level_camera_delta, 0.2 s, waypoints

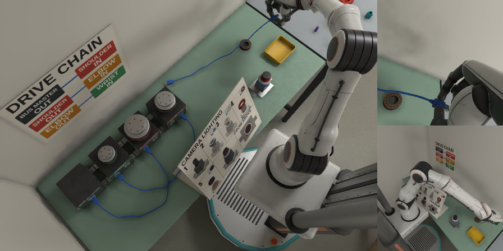R 371 1070 893, -3 100 5, -45 -5 89, 2, tips 24 49 154, 27 81 156, 9 64 89, -15 61 79, -31 59 72. Base. Camera 1245, -1 94 34, 100 1 0

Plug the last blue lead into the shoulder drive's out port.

R533492470496506498498t502515493i501487494m500499500r500500500l501499501
